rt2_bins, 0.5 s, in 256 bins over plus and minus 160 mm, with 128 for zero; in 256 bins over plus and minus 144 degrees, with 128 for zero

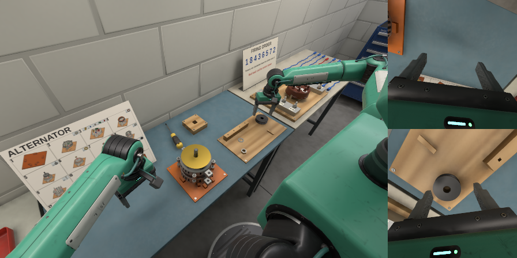R 507 -376 67, -1 2 -100, 55 84 1, 80. L 425 352 146, 0 1 -100, -24 97 1, 96. Base. Camera 112 369 700, 57 -41 -71, -58 -82 1

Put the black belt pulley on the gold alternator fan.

0 128 115 121 128 127 128 70 128 128 128 128 128 128 32 128 128 128
